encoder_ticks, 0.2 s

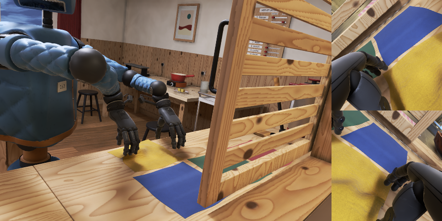R joints 98 28 -114 124 57 -100 145, 434 -166 53, 0 0 -100, 70 -71 0, 74, tips 17 1 124, 28 92 125, 6 92 124, -17 92 121. L joints 72 12 -75 78 54 -59 20, 580 -51 52, 1 -1 -100, -70 71 -1, 96, tips 17 13 122, 29 -106 123, 6 -107 125, -18 -107 121. Torso joints 369. Camera 575 -1047 439, -1 97 -25, 99 5 12
3163,2372,746,3459,2695,912,3692,74,17,1,124,28,92,125,6,92,124,-17,92,121,2868,2181,1193,2936,2659,1380,2277,96,17,13,122,29,-106,123,6,-107,125,-18,-107,121,369

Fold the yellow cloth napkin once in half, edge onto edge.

3164,2374,746,3458,2693,914,3690,73,17,2,124,28,91,125,6,91,124,-17,91,121,2867,2189,1193,2949,2656,1377,2283,96,17,9,123,29,-104,124,6,-107,124,-18,-105,121,369
